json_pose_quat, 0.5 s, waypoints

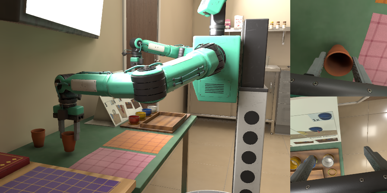R 564 -318 233, 0 0 -100, 0 -100 0, 110. L 575 499 75, 0 -1 -100, -99 10 0, 57. Base. Camera -3 1444 423, 27 -95 -17, -96 -28 1
{"right": {"position": [0.564, -0.318, 0.233], "rotation": [0.001, 1.000, 0.000, -0.001], "gripper": 0.110}, "left": {"position": [0.575, 0.499, 0.075], "rotation": [0.002, 0.670, -0.743, 0.003], "gripper": 0.057}, "base": [0.000, 0.000, 0.000]}

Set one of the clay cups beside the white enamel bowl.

{"right": {"position": [0.563, -0.318, 0.233], "rotation": [0.000, 1.000, 0.000, 0.000]}, "left": {"position": [0.553, 0.432, 0.147], "gripper": 0.047}}
